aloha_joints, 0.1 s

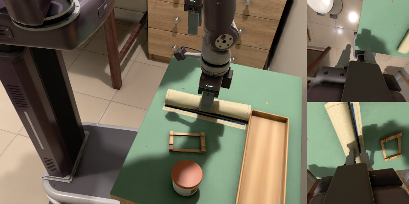R joints -12 41 47 81 0 11 21, 402 -114 48, 0 0 -100, -14 -99 0, 18. L joints -11 25 44 107 91 0 -90, 346 133 116, 5 -1 -100, -17 -99 0, 40. Torso joints 779. Base. Camera 348 -676 651, -11 66 -74, 99 16 0
[-0.191, 0.442, 0.775, 1.871, 1.592, 0.002, -1.569, 0.42, -0.215, 0.718, 0.825, 1.413, 0.000, 0.184, 0.360, 0.19, 0.779, 0.000, 0.000, 0.000]

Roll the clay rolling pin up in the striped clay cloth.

[-0.191, 0.444, 0.771, 1.873, 1.592, 0.002, -1.569, 0.42, -0.213, 0.722, 0.826, 1.410, -0.020, 0.184, 0.378, 0.19, 0.778, 0.000, 0.000, 0.000]
